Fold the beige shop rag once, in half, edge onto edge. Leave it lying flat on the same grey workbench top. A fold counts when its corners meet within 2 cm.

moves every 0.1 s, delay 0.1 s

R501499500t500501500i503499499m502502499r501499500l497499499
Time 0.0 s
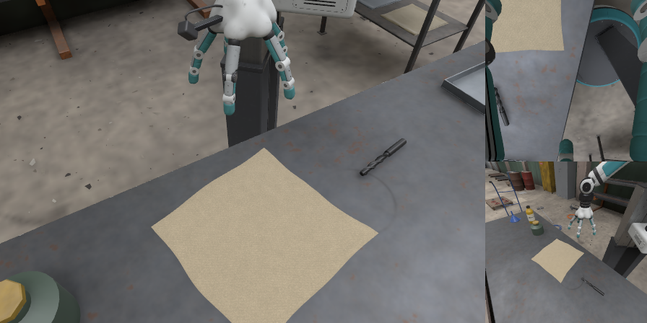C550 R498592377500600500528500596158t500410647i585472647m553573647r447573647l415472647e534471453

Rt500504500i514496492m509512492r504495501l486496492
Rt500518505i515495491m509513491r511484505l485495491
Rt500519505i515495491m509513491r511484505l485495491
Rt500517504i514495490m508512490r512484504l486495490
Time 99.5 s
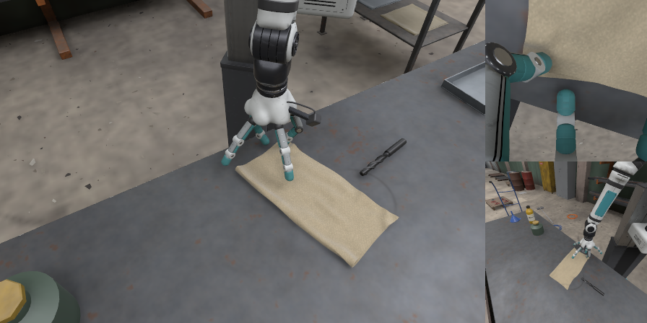C550 R510643385500600500400500500091t500465647i611464630m569595630r495506646l389464630e525487423

hold
hold
R501491501
R501481501
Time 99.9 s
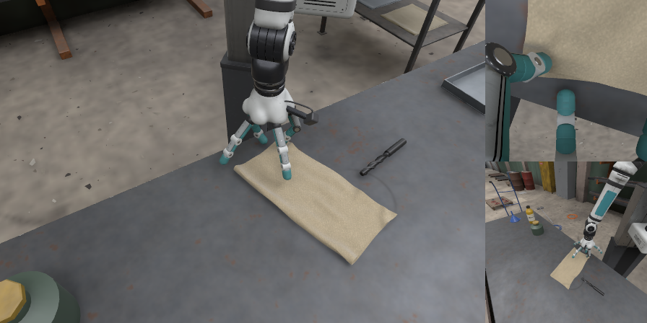C550 R510643385500600500400500500091t500465647i611464630m569595630r495506646l389464630e525487423

R503471503
R507467506
R518472516
R527481525
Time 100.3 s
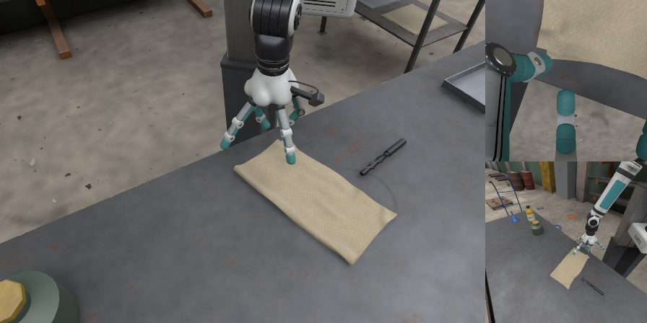C550 R512631387499600499400499500091t500465647i611464630m569595630r495506646l389464630e529480433

R521490519
R508496507
hold
hold
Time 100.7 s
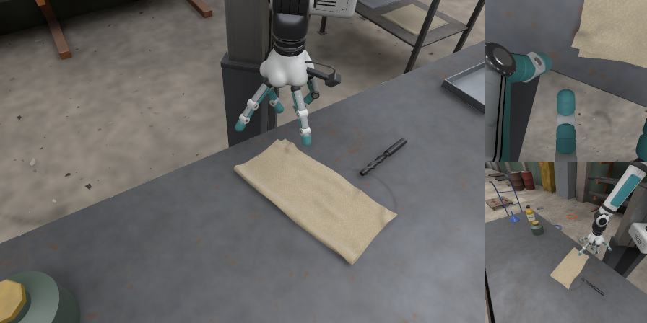C550 R519627394499600500400499500091t500465647i611464630m569595630r495506646l389464630e534475441

hold
R490484501t500487500i477507515m486480515r491512503l523507515
R479467501i469510517m481474517r476533500l531510517
R469460501i470509514m482475513l530509514
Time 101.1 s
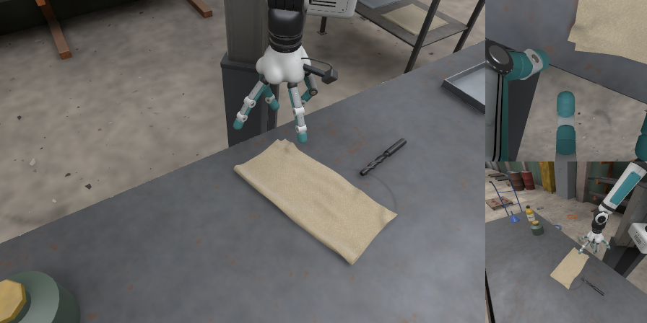C550 R516623393499600500400499500092t500458647i600468638m562585638r491512648l400468638e534475443

R464462501i480506505m488483504l520506505
R461465500i487504501m492488501r494509499l513504501
R461468500i489504500m493490500l511504500
R465472500i490504500m494491500l510504500
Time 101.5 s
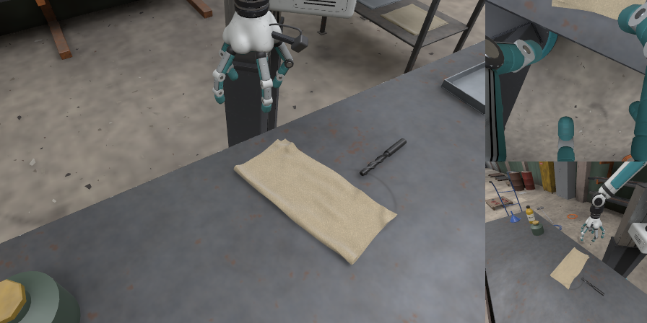C550 R500607394500600499400500500098t500453647i573476646m545562646r472538646l427476646e534471455

R471477500i490504500m494491500l511504500
R478482500i489503500m493491500l511503500
R485487500i489503500m493491500l511503500
R493493500i489503500m493491500l511503500
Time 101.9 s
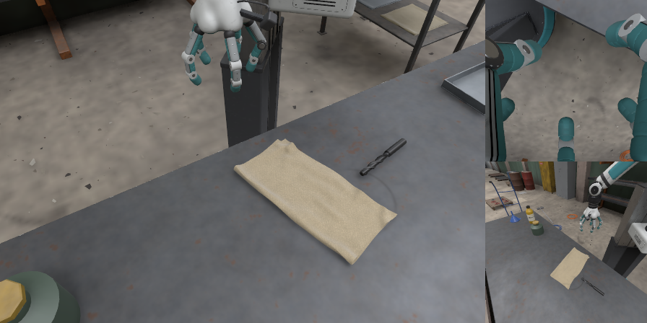C550 R488598394500600500400500500090t500452647i560481646m537551646r472539646l440481646e533470458

Ri489504500m493491500l511504500
Rt500503499i496501500m498497500r502497499l504501500
Rt500512497i485505498m491487498r510486496l515505498
Rt500499500i498501500m499499500r499501500l502501500
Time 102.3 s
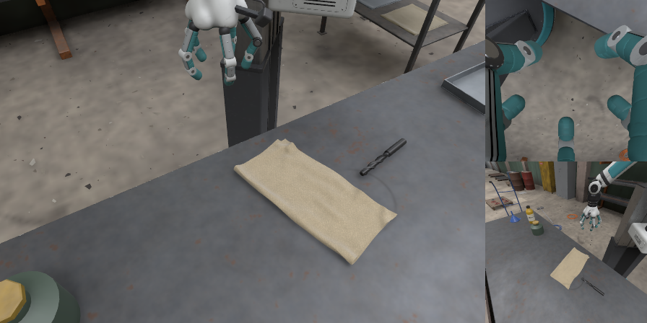C550 R487597394500600500400500500080t500454646i550484646m531542646r473537646l451484646e533470459

Rt500496500i499500500m500500501r497503501l501500500
Rt500493501i502499501m501502501r495507502l497499501
hold
hold
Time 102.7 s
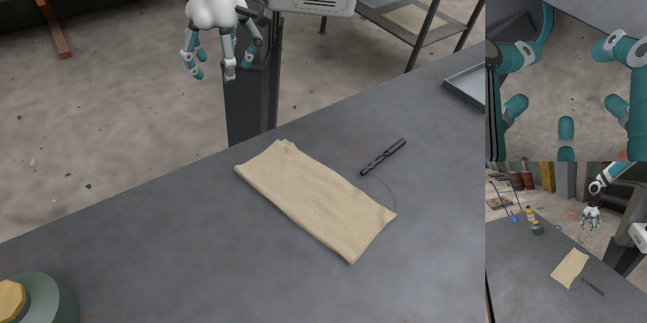C550 R487597394500600500400500500079t500453646i546485646m529540647r473537646l454485646e533470459

Rr499501500
hold
hold
hold
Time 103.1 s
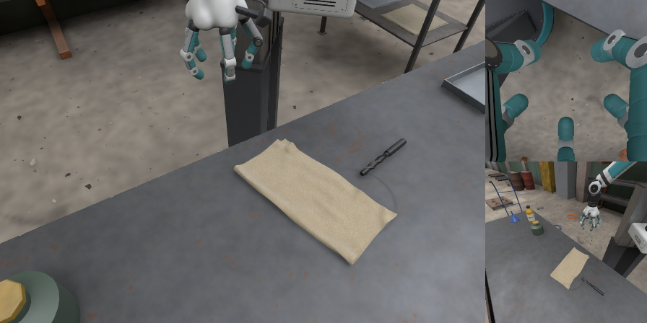C550 R487597394500600500400500500080t500452646i546485647m528539647r472539646l454485647e533470459

hold
hold
hold
hold
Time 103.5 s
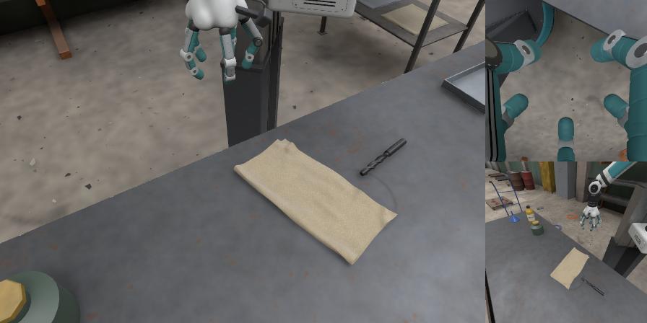C550 R487597394500600500400500500080t500452646i546485647m528539647r472539646l454485647e533470459

done
